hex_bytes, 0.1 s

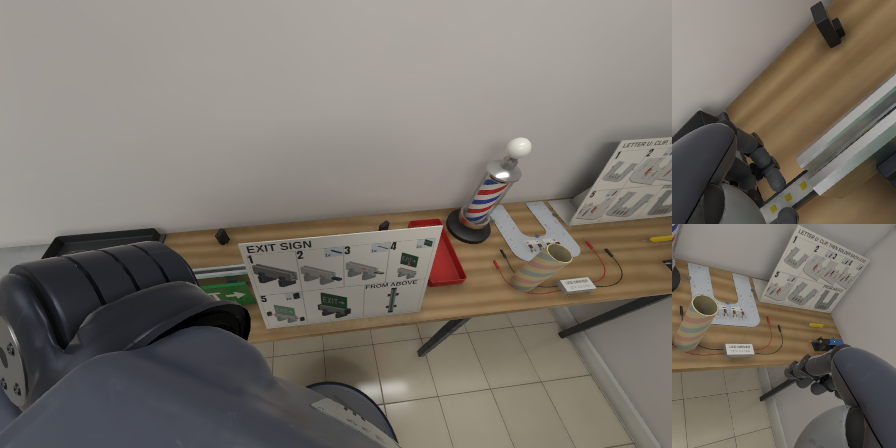R 546 337 50, 0 100 0, 56 0 83, 96, tips 15 -12 123, 21 106 124, 4 106 125, -13 107 122, -28 104 102. L -498 663 317, -4 99 -16, 4 -15 -99, 7, tips 18 -31 106, 18 -62 108, 6 -45 63, -10 -43 56, -22 -41 51. Base. Head 34 52. Camera 725, 0 79 62, 100 0 0

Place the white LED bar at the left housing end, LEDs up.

8008008008008008000008008008008008008008008008008008008008008008008287FD800800800800F777FF81280C7FF7E0810800800800800800800800800800800800800800800
